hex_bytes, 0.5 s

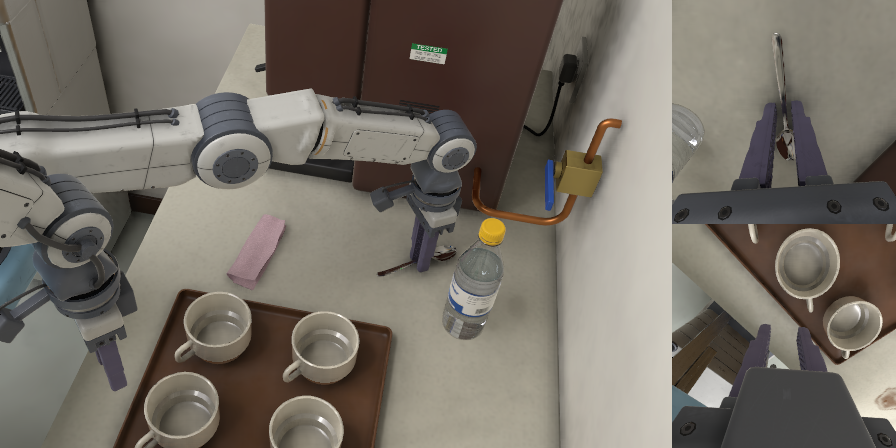R -211 727 431, 0 100 0, 53 0 -85, 28. L 182 878 731, 0 100 0, -36 0 93, 15. Camera 893, 4 74 67, 100 -6 0

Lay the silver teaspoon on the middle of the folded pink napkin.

800800800800800800A7B7FB8017FE800800800FC3
